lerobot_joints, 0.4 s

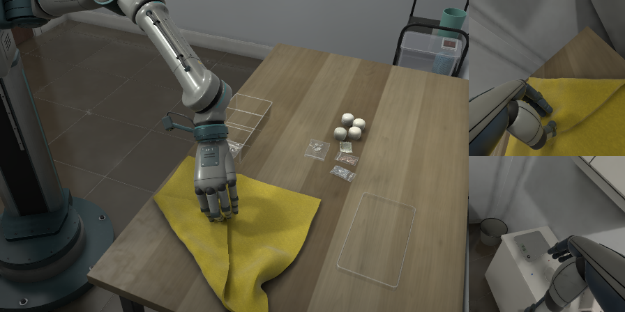R joints 154 18 65 87 84 99 -141, 499 0 354, 0 0 -100, 98 -17 0, 93, tips 15 -10 122, 21 103 119, 4 105 123, -13 105 119, -28 101 98. L joints 124 53 12 54 -1 -38 -52, 639 565 21, 10 16 -98, -96 26 -5, 16, tips 16 -35 120, 21 -65 122, 4 -67 122, -13 -63 120, -28 -65 108. Torso joints 633. Camera 1244 466 658, -75 17 -63, 21 98 1
{"right_j1.pos": 153.5, "right_j2.pos": 18.0, "right_j3.pos": 65.5, "right_j4.pos": 87.2, "right_j5.pos": 83.6, "right_j6.pos": 99.2, "right_j7.pos": -141.3, "right_grip.pos": 100, "right_thumb_x.pos": 14.8, "right_thumb_y.pos": -9.7, "right_thumb_z.pos": 122.0, "right_index_x.pos": 21.3, "right_index_y.pos": 103.4, "right_index_z.pos": 119.1, "right_middle_x.pos": 3.9, "right_middle_y.pos": 105.1, "right_middle_z.pos": 122.9, "right_ring_x.pos": -12.6, "right_ring_y.pos": 105.4, "right_ring_z.pos": 119.5, "right_little_x.pos": -28.4, "right_little_y.pos": 101.5, "right_little_z.pos": 98.4, "left_j1.pos": 124.3, "left_j2.pos": 52.6, "left_j3.pos": 12.3, "left_j4.pos": 54.5, "left_j5.pos": -0.9, "left_j6.pos": -38.2, "left_j7.pos": -52.2, "left_grip.pos": 17, "left_thumb_x.pos": 15.6, "left_thumb_y.pos": -34.7, "left_thumb_z.pos": 119.6, "left_index_x.pos": 20.8, "left_index_y.pos": -64.5, "left_index_z.pos": 122.1, "left_middle_x.pos": 4.1, "left_middle_y.pos": -66.8, "left_middle_z.pos": 121.7, "left_ring_x.pos": -12.6, "left_ring_y.pos": -63.0, "left_ring_z.pos": 119.7, "left_little_x.pos": -27.6, "left_little_y.pos": -65.0, "left_little_z.pos": 108.1, "t1.pos": 633.4}

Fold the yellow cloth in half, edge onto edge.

{"right_j1.pos": 153.5, "right_j2.pos": 17.9, "right_j3.pos": 65.5, "right_j4.pos": 87.1, "right_j5.pos": 83.6, "right_j6.pos": 99.2, "right_j7.pos": -141.3, "right_grip.pos": 100, "right_thumb_x.pos": 14.8, "right_thumb_y.pos": -9.7, "right_thumb_z.pos": 122.0, "right_index_x.pos": 21.3, "right_index_y.pos": 103.4, "right_index_z.pos": 119.1, "right_middle_x.pos": 3.9, "right_middle_y.pos": 105.1, "right_middle_z.pos": 122.9, "right_ring_x.pos": -12.6, "right_ring_y.pos": 105.3, "right_ring_z.pos": 119.5, "right_little_x.pos": -28.4, "right_little_y.pos": 101.5, "right_little_z.pos": 98.4, "left_j1.pos": 123.9, "left_j2.pos": 52.8, "left_j3.pos": 12.6, "left_j4.pos": 54.3, "left_j5.pos": -0.8, "left_j6.pos": -38.1, "left_j7.pos": -52.5, "left_grip.pos": 0, "left_thumb_x.pos": 20.0, "left_thumb_y.pos": -66.2, "left_thumb_z.pos": 103.0, "left_index_x.pos": 19.9, "left_index_y.pos": -43.7, "left_index_z.pos": 115.7, "left_middle_x.pos": 4.1, "left_middle_y.pos": -54.6, "left_middle_z.pos": 118.1, "left_ring_x.pos": -12.6, "left_ring_y.pos": -60.8, "left_ring_z.pos": 119.7, "left_little_x.pos": -27.7, "left_little_y.pos": -62.8, "left_little_z.pos": 108.1, "t1.pos": 633.4}
